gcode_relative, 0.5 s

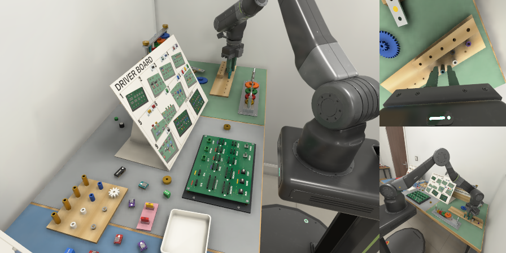R 398 -545 838, 0 0 -100, -50 -87 0, 22. Camera 305 602 1372, 20 -76 -62, -97 -26 1

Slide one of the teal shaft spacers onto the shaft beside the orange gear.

G91 G1 X0.2 Y-0.3 Z5.7 A0.0 B0.0 C0.0 S0.0
